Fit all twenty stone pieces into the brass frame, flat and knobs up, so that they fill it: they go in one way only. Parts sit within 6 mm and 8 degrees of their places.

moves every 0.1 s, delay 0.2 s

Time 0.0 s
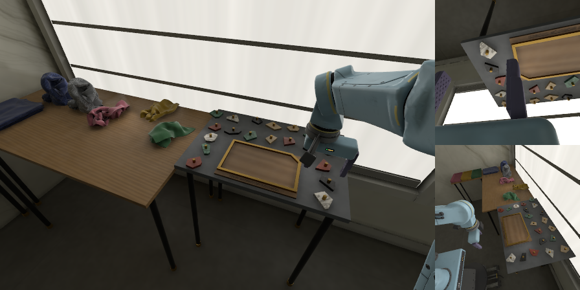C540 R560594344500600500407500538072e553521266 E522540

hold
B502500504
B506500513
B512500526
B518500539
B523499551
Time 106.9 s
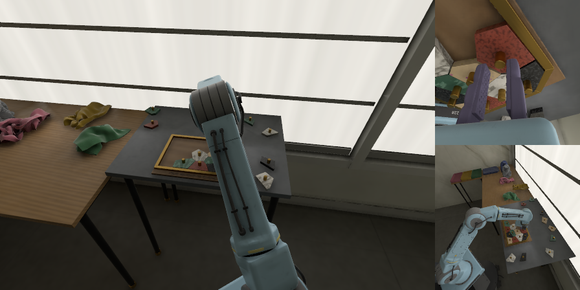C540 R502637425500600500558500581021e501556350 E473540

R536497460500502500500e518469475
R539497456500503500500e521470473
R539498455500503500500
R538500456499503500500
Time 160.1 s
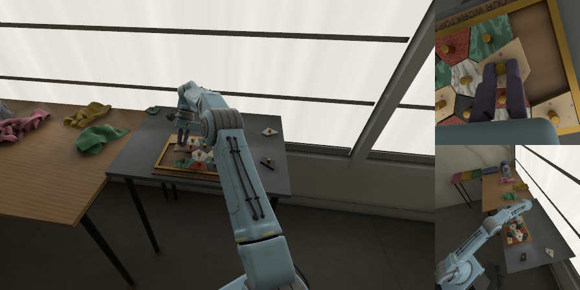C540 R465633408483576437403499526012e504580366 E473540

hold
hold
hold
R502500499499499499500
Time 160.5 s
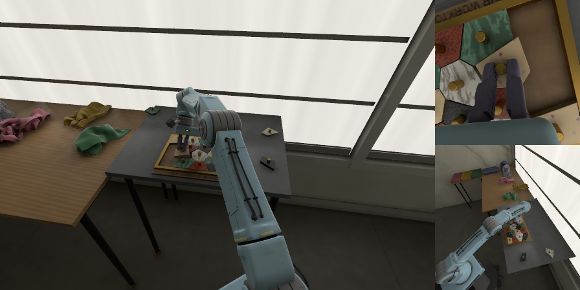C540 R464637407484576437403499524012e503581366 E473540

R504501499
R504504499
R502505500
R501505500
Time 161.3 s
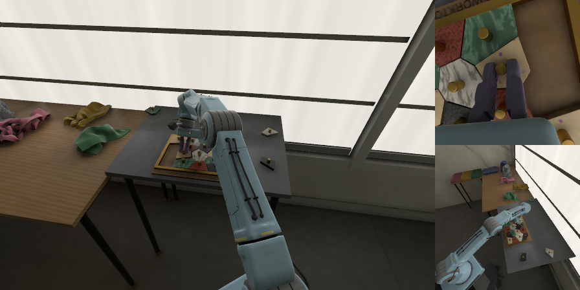C540 R466640406485575436403500523012e504582366 E473540

R501502500
R501502500
hold
hold
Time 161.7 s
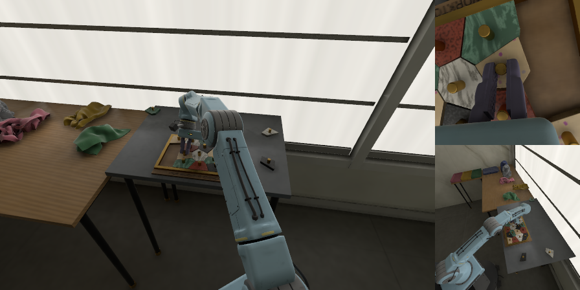C540 R467641406485575436403500523012e504581366 E473540

R500501500500500500514
R500501500500500500509
hold
hold
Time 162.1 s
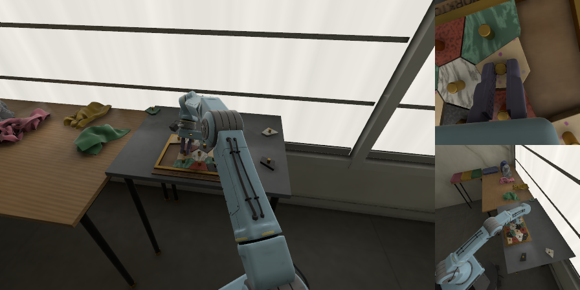C540 R467642406485575436403500523017e504581366 E473540

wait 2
R500497500
R498486500
R499476502
R510481506502501499500
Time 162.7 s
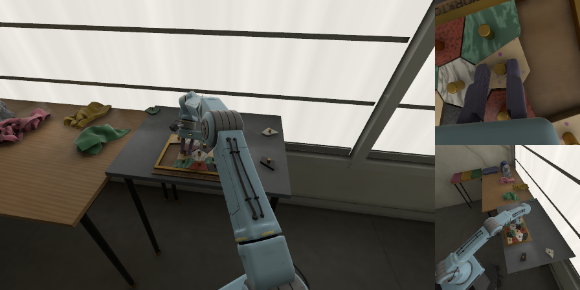C540 R467641406485575436403500523021e504581366 E473540

R524491512505502498500
R539496517508502498500
R549497521510502498500
R553496522511503497500
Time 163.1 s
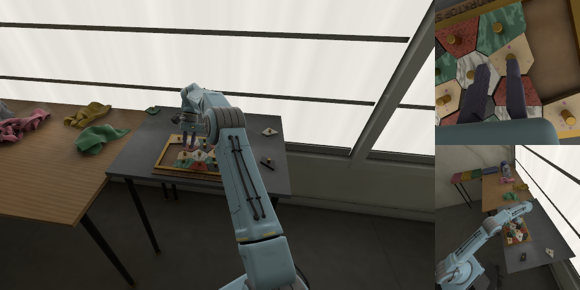C540 R471634409485578439403501525021e507578365 E473540

R553496523512503496500
R554496523512502496500
R554498523511502497500
R553500523511503497500
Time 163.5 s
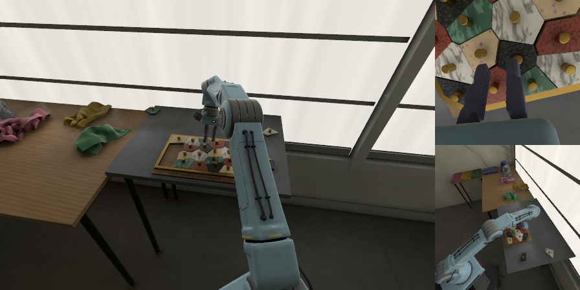C540 R493632419486587453404500528021e518572365 E473540

R554501524511503496500
R553502524511503496500
R552504523511503496500
R553504523511503496500
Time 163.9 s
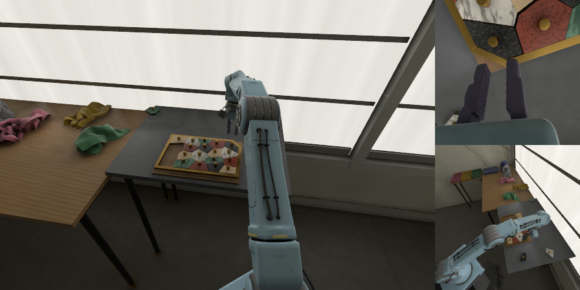C540 R520632430490595471405500533021e531571365 E473540

R552505523511502496500
R552506523511502495500
R551506523511503495500
R543508519509503496500
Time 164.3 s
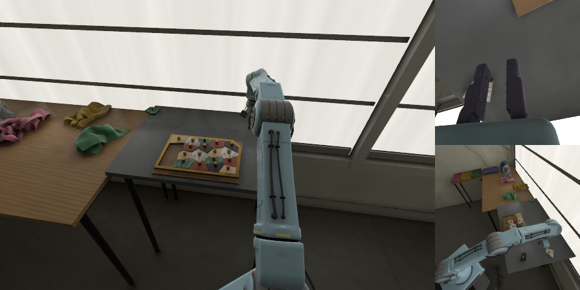C540 R541634439494599485407500536021e538574366 E473540

R532509514507502498500
R516506508504501499500
hold
R499500500
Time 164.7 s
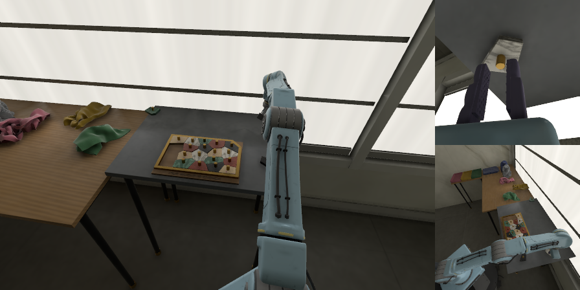C540 R559637447499600498408500539021e546581368 E473540

hold
R500502501
R498509503
R497516505501500500500
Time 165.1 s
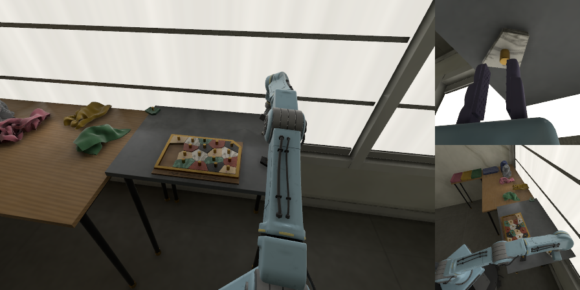C540 R561638448500600499408500540021e547581368 E473540

R499516504
R501510501
R501506499
R501504499500500500486
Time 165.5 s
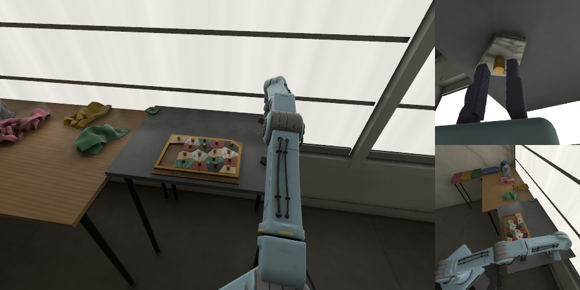C540 R560643449500600500408500539021e547585369 E473540

R501501500
hold
hold
hold
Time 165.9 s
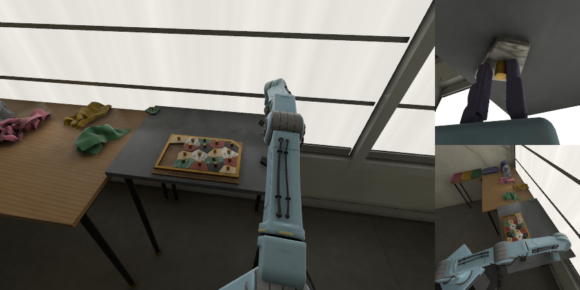C540 R561645449500600500408500540013e547585369 E473540

hold
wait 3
R500499500
R500495500
R500482500
